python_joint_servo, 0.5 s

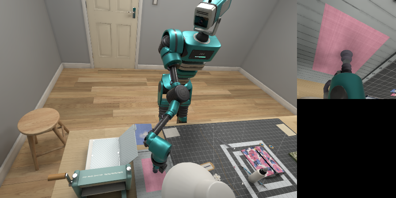R joints 75 -7 75 55 123 78 95, 546 -320 8, 3 0 -100, -62 78 -2, 40. Torso joints 455. Camera 831 -489 695, -74 22 -63, 18 98 12
arm.servo_j([1.301, -0.127, 1.314, 0.959, 2.155, 1.362, 1.653])
arm.gripper.move(0.040)
torso.move(0.455)

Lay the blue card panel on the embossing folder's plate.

arm.servo_j([1.284, -0.264, 1.128, 1.281, 2.049, 1.643, 1.427])
